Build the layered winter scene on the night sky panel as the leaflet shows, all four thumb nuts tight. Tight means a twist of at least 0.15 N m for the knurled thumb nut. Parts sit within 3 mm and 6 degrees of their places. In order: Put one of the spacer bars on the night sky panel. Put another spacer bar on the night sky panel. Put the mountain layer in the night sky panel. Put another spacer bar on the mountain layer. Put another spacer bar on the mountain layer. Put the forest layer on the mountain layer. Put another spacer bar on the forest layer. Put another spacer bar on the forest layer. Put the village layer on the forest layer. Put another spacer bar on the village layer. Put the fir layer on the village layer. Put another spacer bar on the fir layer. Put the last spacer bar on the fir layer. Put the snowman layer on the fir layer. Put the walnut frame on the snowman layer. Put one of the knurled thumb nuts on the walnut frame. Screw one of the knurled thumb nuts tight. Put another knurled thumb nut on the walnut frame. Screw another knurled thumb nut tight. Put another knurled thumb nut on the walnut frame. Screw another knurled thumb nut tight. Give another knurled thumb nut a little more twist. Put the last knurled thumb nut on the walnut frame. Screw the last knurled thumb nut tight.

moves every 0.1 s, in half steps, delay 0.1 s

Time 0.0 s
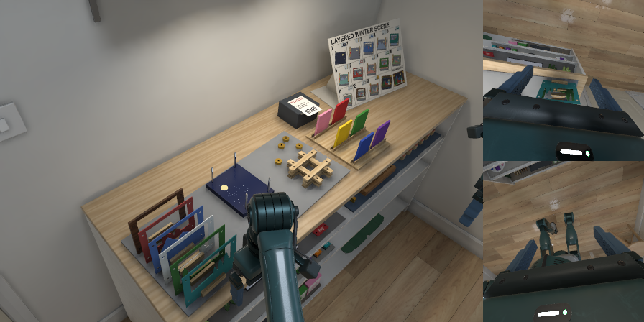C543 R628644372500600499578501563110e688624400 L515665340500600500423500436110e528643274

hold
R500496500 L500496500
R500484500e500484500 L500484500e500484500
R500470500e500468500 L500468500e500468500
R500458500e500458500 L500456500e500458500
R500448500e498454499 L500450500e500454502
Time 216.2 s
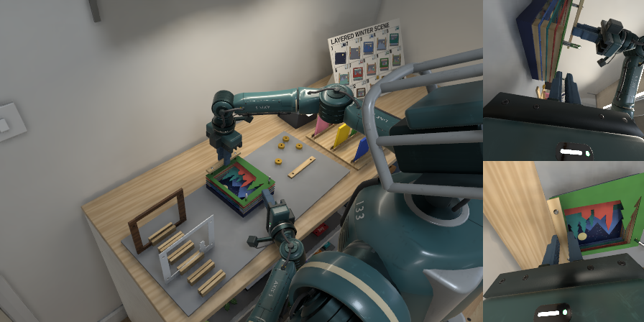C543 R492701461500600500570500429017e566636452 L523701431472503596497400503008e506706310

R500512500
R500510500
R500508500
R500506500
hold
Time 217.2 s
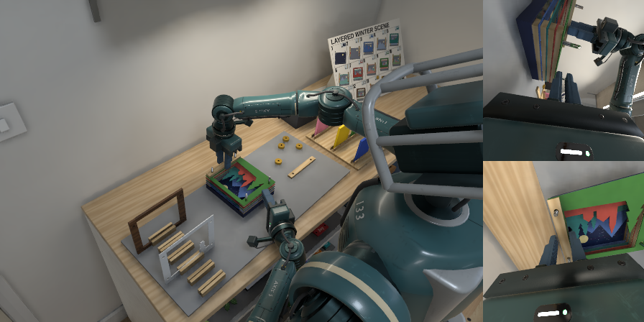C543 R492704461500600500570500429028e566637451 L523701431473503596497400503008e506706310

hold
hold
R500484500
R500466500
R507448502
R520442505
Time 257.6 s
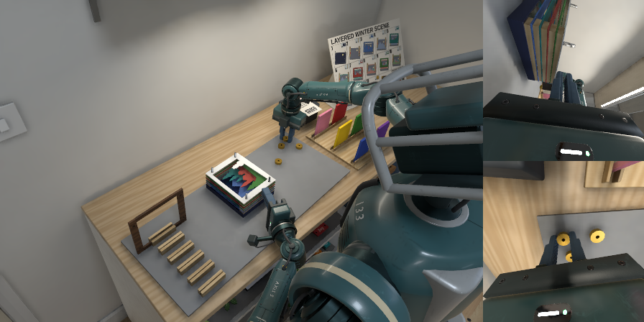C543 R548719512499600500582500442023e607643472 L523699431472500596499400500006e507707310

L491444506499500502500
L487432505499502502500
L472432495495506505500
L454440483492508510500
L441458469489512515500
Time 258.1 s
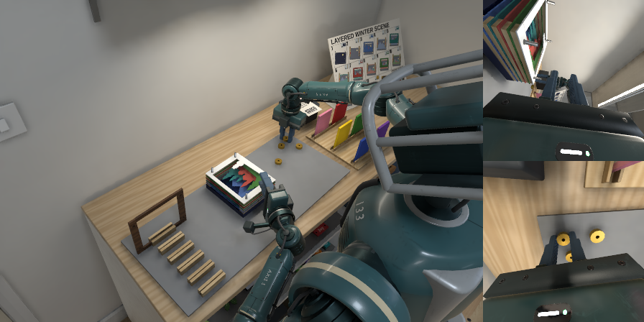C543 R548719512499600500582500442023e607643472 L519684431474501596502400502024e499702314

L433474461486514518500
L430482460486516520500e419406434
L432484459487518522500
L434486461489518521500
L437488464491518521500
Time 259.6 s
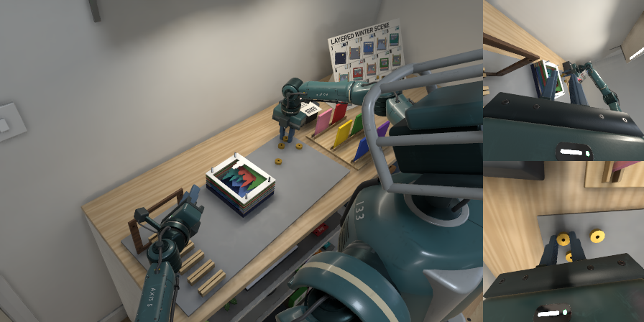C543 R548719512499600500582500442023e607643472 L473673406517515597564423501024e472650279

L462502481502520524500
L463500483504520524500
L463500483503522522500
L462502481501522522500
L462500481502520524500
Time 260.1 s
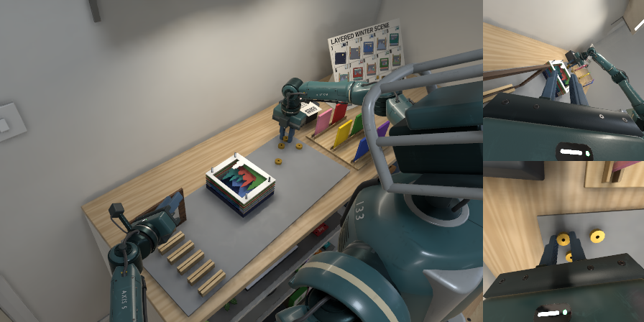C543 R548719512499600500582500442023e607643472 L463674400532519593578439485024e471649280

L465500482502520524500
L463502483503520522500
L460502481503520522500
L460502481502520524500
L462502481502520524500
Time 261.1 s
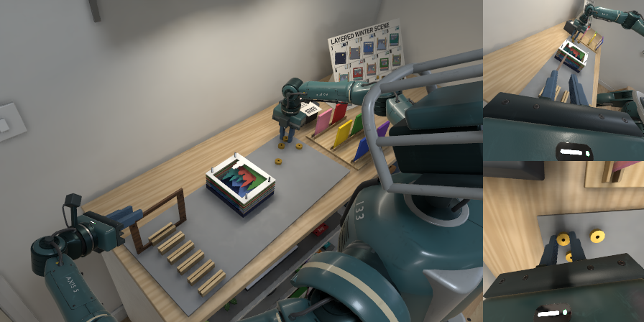C543 R548719512499600500582500442023e607643472 L441674389554535576584479450024e466648296

L467506485501522522500
L475512492501520522500
L485524500501520520500
L498548507500516515500
L505574511498510509500
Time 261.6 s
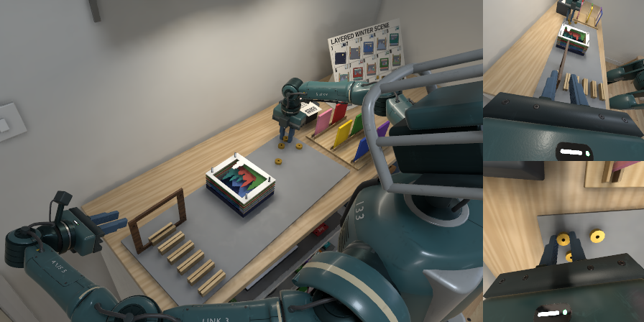C543 R548719512499600500582500442023e607643472 L433677386560546565574497433024e464647311

L504584507499504504500
L500578502
L500560500
L500542500
L500524500
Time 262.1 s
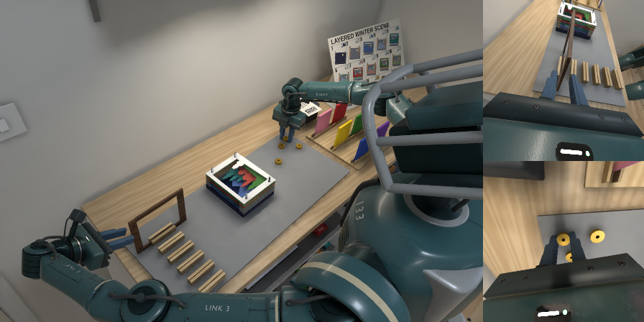C543 R548719512499600500582500442023e607643472 L434697387561548563571500430024e466655321

hold
hold
hold
hold
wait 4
L505502503
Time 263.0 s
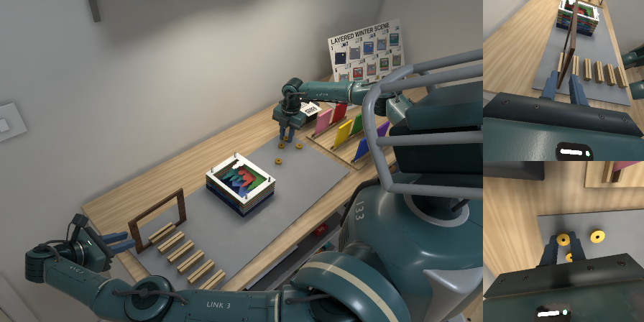C543 R548719512499600500582500442023e607643472 L434700387561548562572500430024e467656323

L508504508
L511508512
L514510515
L511510512
L508506508
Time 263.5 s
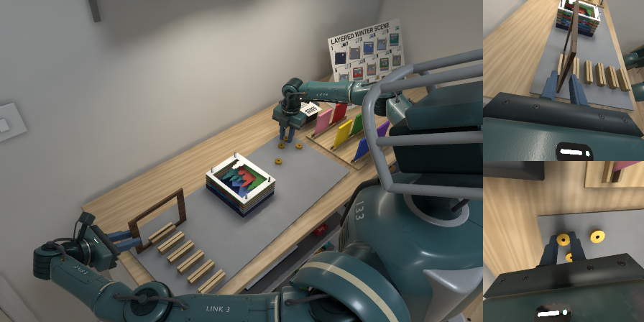C543 R548719512499600500582500442023e607643472 L437702390561548562571500430024e467657321

L505504505
hold
hold
L500500500500500500477
hold
hold
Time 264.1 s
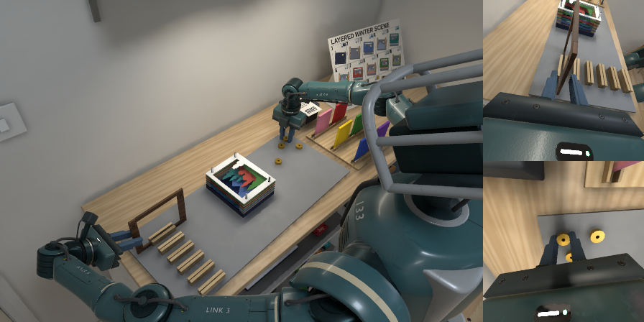C543 R548719512499600500582500442023e607643472 L437703391561548563572500430022e467657320

hold
hold
hold
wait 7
L500486500
L500468500
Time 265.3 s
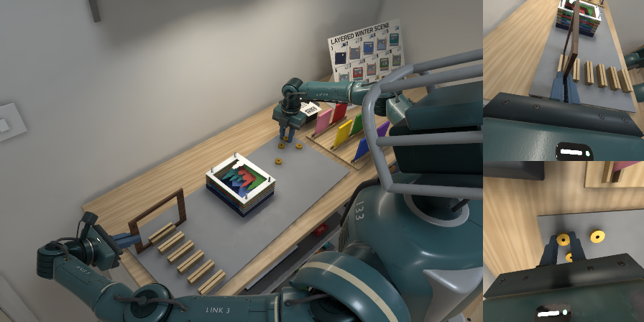C543 R548719512499600500582500442023e607643472 L437703391561548563572500430005e467657320

L500448500e490470478
L502434501501500498500e489464474
Re498494500 L515430509500496494500
L529436517497490486500
L544456526495486481500
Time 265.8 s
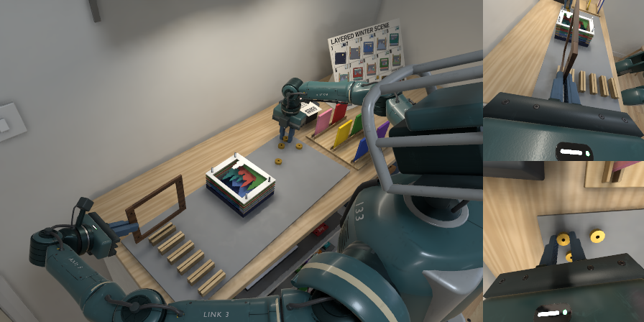C543 R548719512499600500582500442023e607643472 L439689392561548563572498431005e465650313

L553480532494482477500
L558490535494480475500
L556492533494482477500
L556494533494482477500
L555492531494482477500
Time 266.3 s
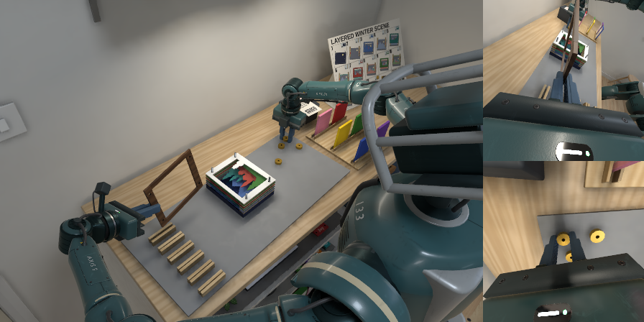C543 R548719512499600500582500442023e607643472 L453682401559539571580479444005e465650302

L553492530494482475500
L550494529496480474500
L546496528496480476500
L544496526496480476500
L541496525496480476500
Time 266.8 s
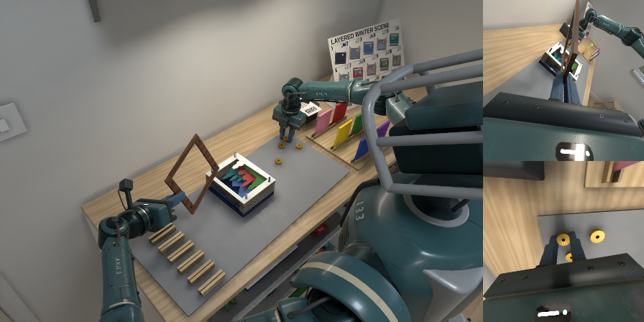C543 R548719512499600500582500442023e607643472 L468680409553530579582457461005e466651297

L539498523497480478500
L536498520497480478500
L533498518499480478500
L531500517499480478500
L531500515499480478500
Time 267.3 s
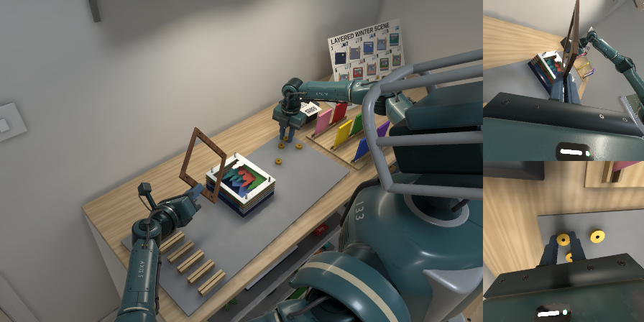C543 R548719512499600500582500442023e607643472 L478679416542522588576438479005e467653294

L528500514499478478500
L526502514499478478500
L527502516500480477500
L527502516500480477500
L526502514499478478500
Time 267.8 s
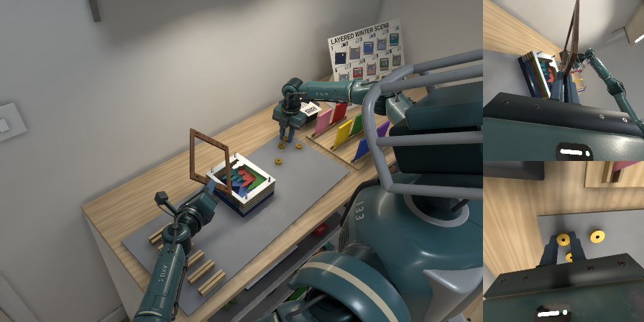C543 R548719512499600500582500442023e607643472 L486680420528515595563423494005e468658294

L528502514499478478500
L529502516500480477500
L529500516500480477500
L531500515500478477500
L533502515502478477500e524558521
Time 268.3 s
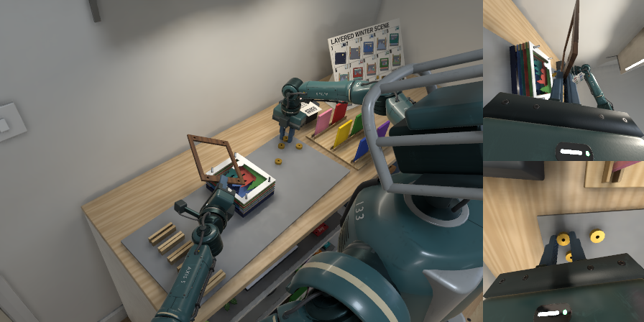C543 R548719512499600500582500442023e607643472 L494680424510512599545411506005e471667297

L535504516503480479500e531564525
L535502516505480478500
L539500517507480478500
L542502520507480478500
L547500521509480479500
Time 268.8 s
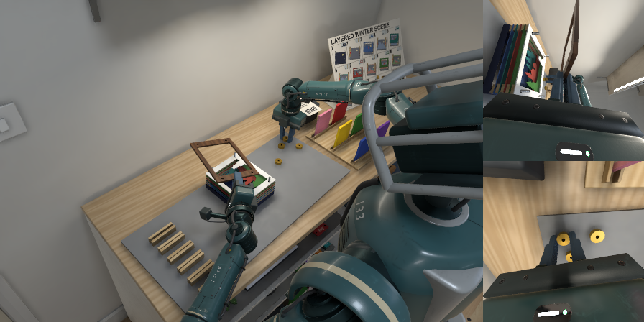C543 R548719512499600500582500442023e607642472 L504681429493508599522403509005e480684305

L551502522512480481500
L551514522514480480500
L546530519512482483500
L530548513507488488500e570544509
L514558507
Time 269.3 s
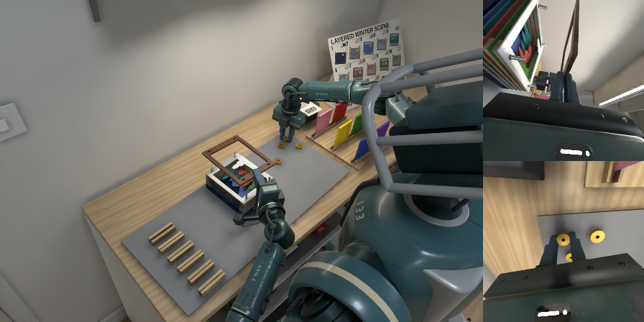C543 R548719512499600500582500442023e607642472 L517684435475501597502400501005e502704315

L507548502
L502532500500500500500
L500518500
L500510500
L500506500
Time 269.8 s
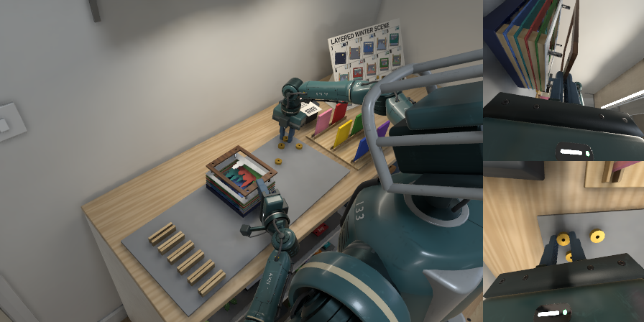C543 R548719512499600500582500442023e607643472 L519695436473500596500400500005e509708313

hold
hold
hold
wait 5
R500484500
R500466498
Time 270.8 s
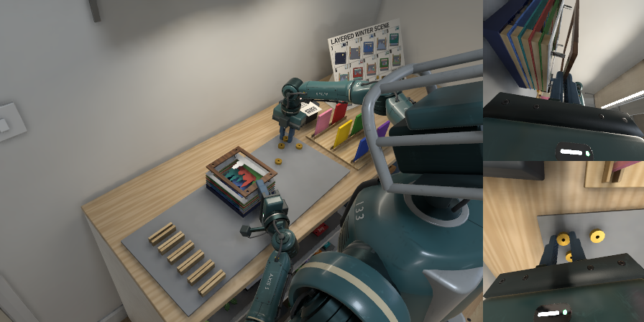C543 R548719512499600500582500442023e607643472 L519696436473500596500400500005e509708313

R499446494
R497434488
R489432474500502500500
R483436459500506500500
R479442448500506500500
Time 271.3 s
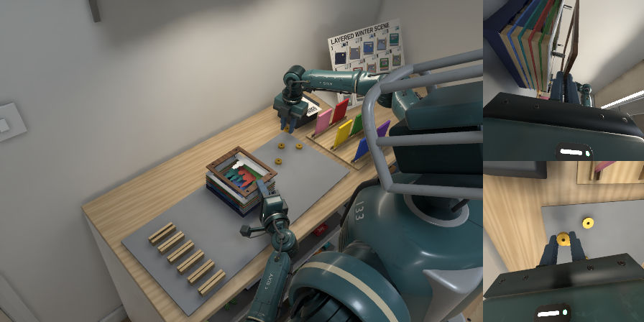C543 R547704509499600500581501442023e611636472 L519696436473500596500400500005e509708313

R475446442498506500500
R470452439498506499500
R466458438500506500500
R460466438500506500500
R455476437498506500500e469480493
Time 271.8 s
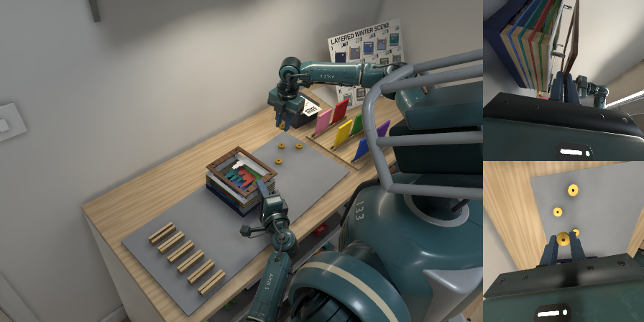C543 R539690493499600500577501437023e611629472 L519696436473500596500400500005e509708313

R451488436
R449494436500504500500
R445498436500504500500
R445502437500504500500
R445502437
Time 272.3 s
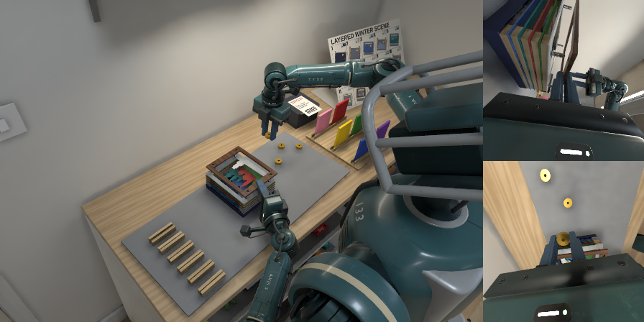C543 R526687475499600500575501433023e601626469 L519696436473500596500400500005e509708313

R448500439498504500500
R448502439498504500500
R448504439500504502500
R449502443500504502500
R451500446500504500500
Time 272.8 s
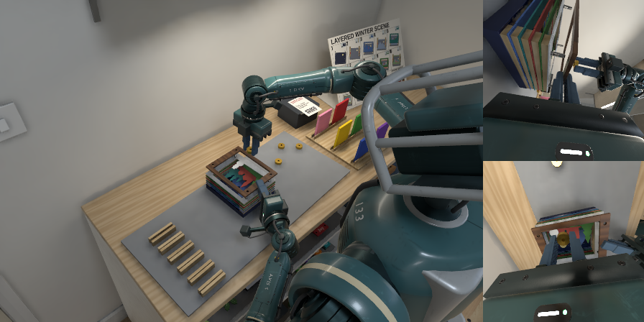C543 R511687458499600500572501431023e586626464 L519696436473500596500400500005e509708313

R462502456
R474502469
R486500485
hold
R500500500
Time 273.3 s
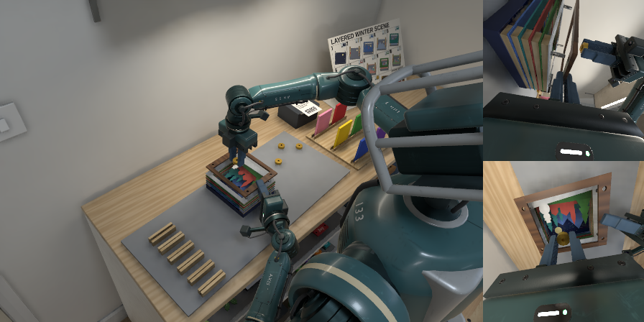C543 R502688447499600500571501429023e576626459 L519696436473500596500400500005e509708313

hold
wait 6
L498500499
L496500499502498500500
hold
L498502500
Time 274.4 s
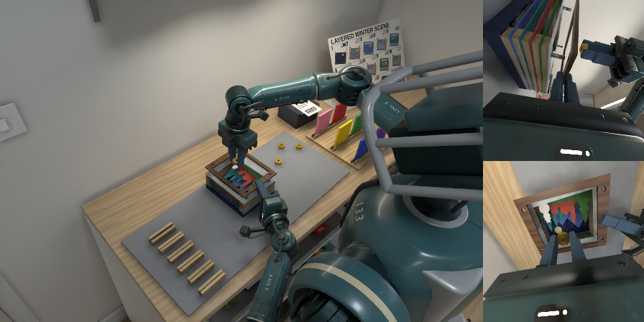C543 R502688447499600500571501429023e576626459 L518696436472500596500400500005e509708313

L500502500
L500504500
L500506500
L500506500
L502506500
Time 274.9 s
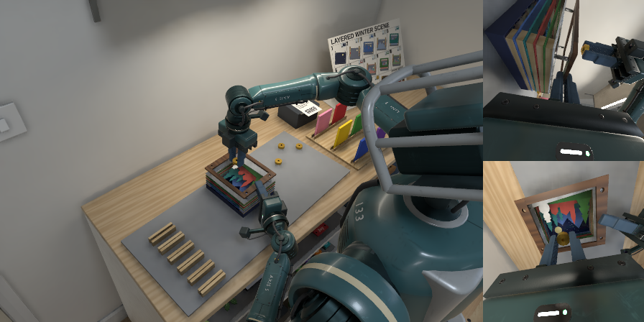C543 R502688447499600500571501429023e576626459 L518697436472500596500400500005e510709312

L502506500
L500506500
hold
hold
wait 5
L500500500500500500514
